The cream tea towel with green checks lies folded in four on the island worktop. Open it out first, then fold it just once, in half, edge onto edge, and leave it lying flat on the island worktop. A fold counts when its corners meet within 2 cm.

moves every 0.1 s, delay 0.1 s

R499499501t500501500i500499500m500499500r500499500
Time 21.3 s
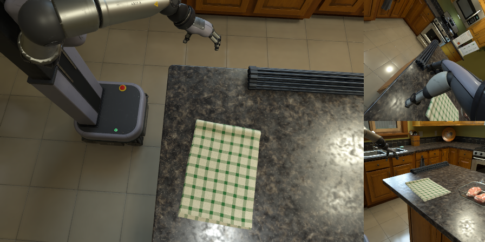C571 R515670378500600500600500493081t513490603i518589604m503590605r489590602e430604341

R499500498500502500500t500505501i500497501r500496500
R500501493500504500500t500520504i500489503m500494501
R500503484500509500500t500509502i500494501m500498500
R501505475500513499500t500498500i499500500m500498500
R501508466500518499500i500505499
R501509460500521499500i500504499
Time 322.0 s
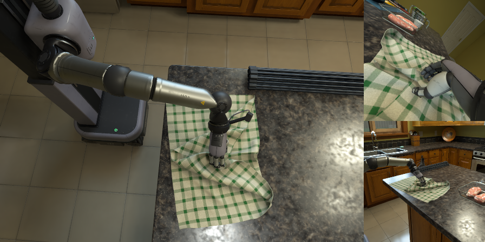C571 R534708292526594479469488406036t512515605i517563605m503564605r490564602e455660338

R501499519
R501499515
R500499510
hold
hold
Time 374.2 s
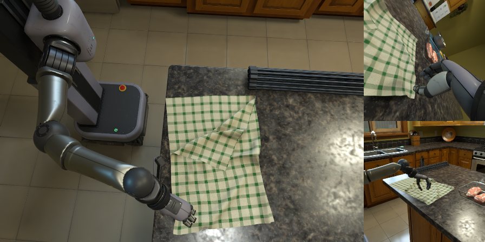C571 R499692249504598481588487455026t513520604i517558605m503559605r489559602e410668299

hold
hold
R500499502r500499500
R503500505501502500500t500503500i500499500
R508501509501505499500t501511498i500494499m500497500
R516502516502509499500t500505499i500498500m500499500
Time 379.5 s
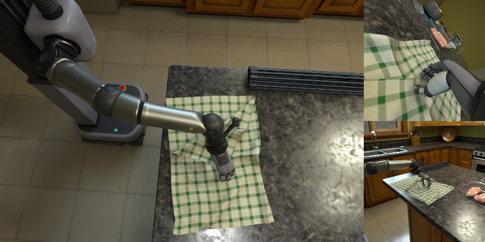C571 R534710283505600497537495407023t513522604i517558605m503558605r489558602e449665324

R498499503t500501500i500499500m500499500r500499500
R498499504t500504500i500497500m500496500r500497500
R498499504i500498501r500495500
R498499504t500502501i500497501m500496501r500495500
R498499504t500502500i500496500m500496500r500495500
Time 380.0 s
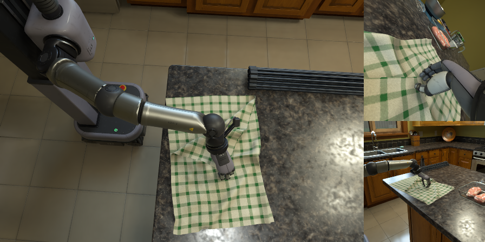C571 R534710284504600499538498407015t513527604i517555605m503554605r489553602e449666324

R498499504t500503500i500495500m500495500r500495500
R498500504t500503500i500494500m500495500r500495500
Ri500495500m500495500r500495500
Rt500503501i500494500m500495500r500495500
Rt500503501i500494500m500495500r500495500
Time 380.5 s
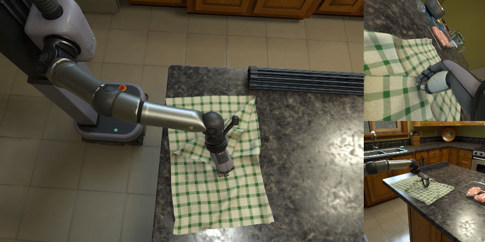C571 R534710285504600499538498407004t513531604i517548606m503548605r489546602e448665324

Rt500504501i500494500m500495500r500495500
Rt500506500i500493499m500494500r500495500
Rt500507499i500494498m500494499
Rt500512496i500493498m500497498
Rt503529487i498485493m501492495
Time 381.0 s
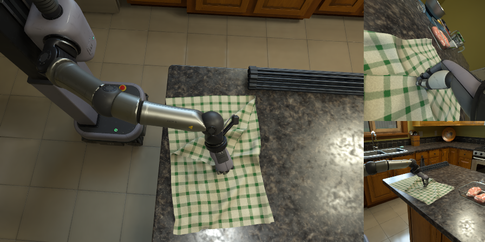C571 R534710285504600499538498407000t513534606i518541605m503541606r489539602e448664324

Rt506542475i497478488m501488493
Rt508542472i496476485m501488493
R499499501t508537474
hold
Ri496478486
hold
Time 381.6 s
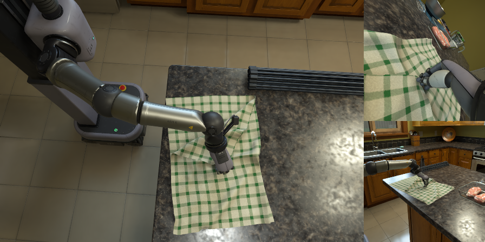C571 R534710285504600499538498407000t512543603i518539604m504540605r489538602e448664324

hold
Rt507535475
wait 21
R499496501
R499493501
R499487501
R499483501t507534476i496478487r500501500
R499481502500496499500t505522486i498488493m500497496r499507501
R500482503500491499500t502495499i500506500m500508500r499515501
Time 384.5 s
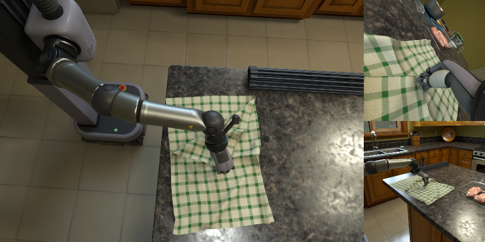C571 R533707285504600499538498407000t512544603i518539605m504540605r489538602e448663324

R499485503500485499500t502478502i500521501m499523501r500523501
R499488503500482499500t501471502i501522502m499521502r501517500
R498492503500479500500m499517502r501510499
R498496503499478500500i500509500m501508500r501506499
R498499503499478500500m501503500
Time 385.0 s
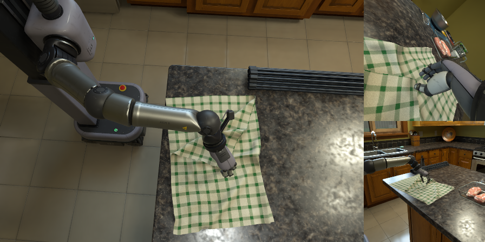C571 R533702286505600500555498417027t513521605i519561606m502561606r489560603e444660320

R498500503500478500500
R499500503500478499500i499500499
R499501503500478499500
R498501503500478500500
R498501503500478500500
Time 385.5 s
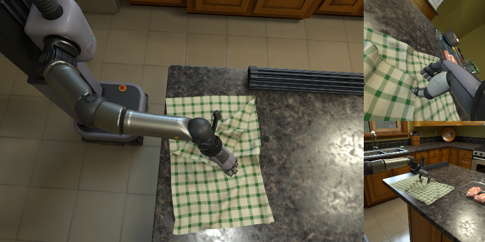C571 R533702287505600501579497438036t512515604i518563605m503564606r490564602e438661315

R498500503500481500500
R499500502500486500500
R499499502500492500500
R499499501500496500500
hold
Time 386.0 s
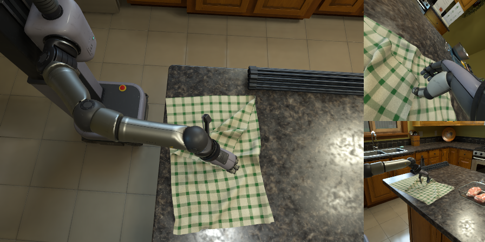C571 R533703288504600502591497459036t512515604i518563605m503564606r490564602e437663312

R499499501
hold
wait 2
R500502502500501500500
R500505502500502500500
R501510503e500506498
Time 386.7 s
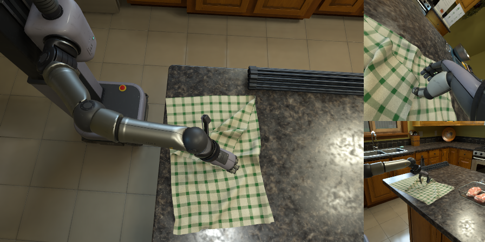C571 R533703288504600502592497460036t512515604i518563605m503564606r490564602e437664312

R500513503
R500513502
R500511502
hold
hold
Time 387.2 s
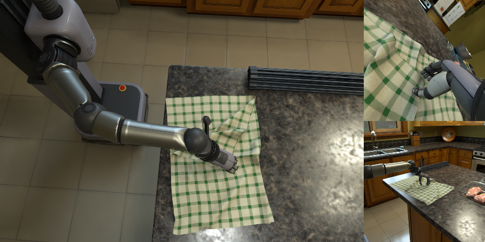C571 R533709288504600502591497459036t512515604i518563605m503564606r490564602e437666312

R499500501
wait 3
R499499501
R499501501
R499502501
R499503501
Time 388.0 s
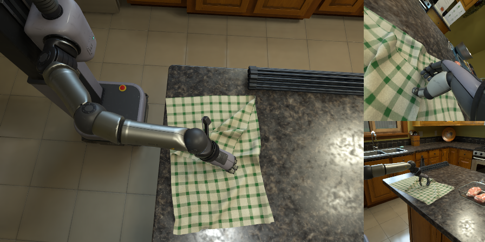C571 R533709288504600502591497459036t512515604i518563605m503564606r490564602e436666311

R499503501
R499503501
R499502501
R499503501
R500499501
Rt501500500
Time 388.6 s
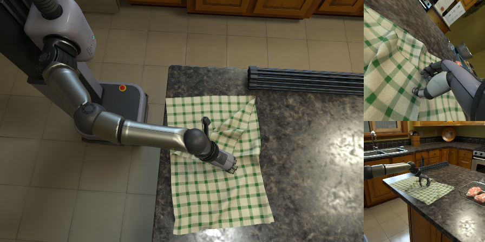C571 R533710288504600502591497459036t512515604i518563605m503564606r490564602e436666311

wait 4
Rt501500501
R499499500
R499500500t501501500i500499500m500498499r500498500
R498500501t501511498i500494499m500496499r500494500
R498500502t502526492i499486497m500491498
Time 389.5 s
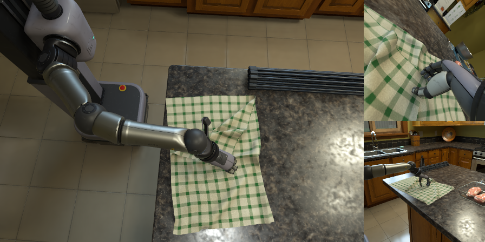C571 R533710288504600502591497459035t513515605i518563605m503563605r490563602e436666311

R497500502t504539484i499478494m501488497r500495500
R496500502t504535482i499479493m501487496r500496500
R496499503t503522488i500484494m501489497r500494500
R496499503i500483494m500492498r500494500
R496500503t503518490i500482493m500492498r500494500
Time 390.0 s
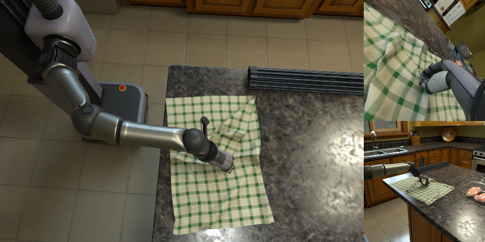C571 R532711289504600502591497459000t515542598i517551603m504550603r490554603e435666310

R496500503t502519488i499480492m500492497r500495500
R496501502t503520487i500479491m500492497r500496500
R496501502t503521487i500478491m500491497r500496500
R496501502t503522486i499477490
R496501502m501492497r500497500
